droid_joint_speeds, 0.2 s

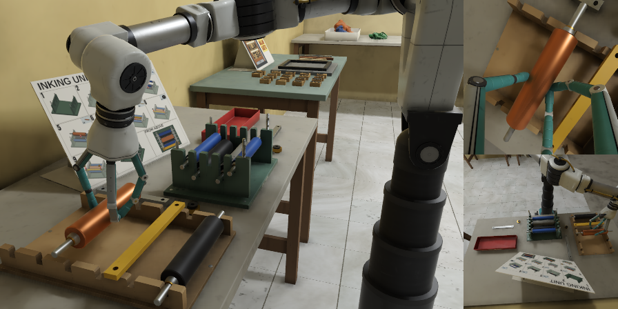R joints 83 -22 -95 42 -112 83 71, 576 263 81, 27 -13 -95, -96 6 -28, 34, tips 0 -29 199, 6 20 194, -3 20 193. Torso joints 372. Camera 179 836 457, 24 -90 -37, -97 -26 0

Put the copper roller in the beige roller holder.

[-0.09, -0.03, -0.05, -0.08, -0.04, -0.08, -0.01, 0.89, 0.000, 0.000, 0.000, 0.000, 0.000, 0.000, -0.004, -0.005, 0.000, 0.000]
